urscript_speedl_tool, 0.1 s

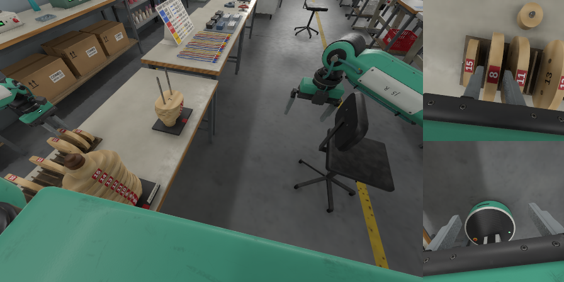R 327 401 422, 0 100 0, 95 0 -30, 110. L -688 569 494, 31 95 -9, -29 0 -96, 33. Base. Camera 1456, 0 80 60, 100 0 0

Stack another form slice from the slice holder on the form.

speedl(in_tool([0.000, 0.000, 0.000, 0.00, 0.00, 0.00]), a=5) # right
rq_move(0) # right
speedl(in_tool([0.002, 0.000, 0.062, 0.00, 0.00, 0.00]), a=5) # left
rq_move(179) # left
set_base([0.000, 0.000, 0.00])
